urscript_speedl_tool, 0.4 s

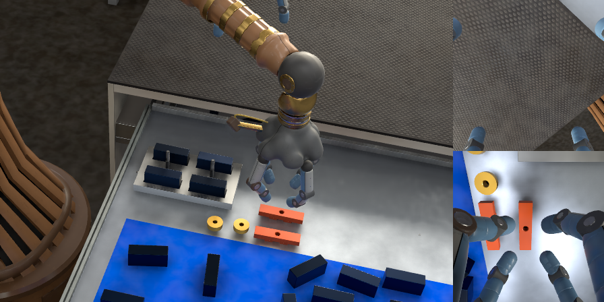R 200 1066 1063, 1 100 0, 83 -1 56, 51, tips 0 -36 179, 35 0 179, 0 35 179, -36 0 179. L 94 871 1423, 0 100 0, -33 0 -94, 195, tips 0 110 179, 110 0 179, 0 -110 179, -110 0 179. Camera 1147, 6 68 74, 100 -8 0

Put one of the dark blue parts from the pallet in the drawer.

speedl(in_tool([0.149, -0.027, -0.043, 0.00, 0.00, 0.00]), a=5) # right
rq_move(188) # right
set_thumb([0.000, 0.000, 0.000]) # right
set_index([0.000, 0.000, 0.000]) # right
set_middle([0.000, 0.000, 0.000]) # right
set_ring([0.000, 0.000, 0.000]) # right
speedl(in_tool([-0.001, -0.001, 0.000, 0.00, 0.00, 0.00]), a=5) # left
rq_move(0) # left
set_thumb([0.000, 0.000, 0.000]) # left
set_index([0.000, 0.000, 0.000]) # left
set_middle([0.000, 0.000, 0.000]) # left
set_ring([0.000, 0.000, 0.000]) # left
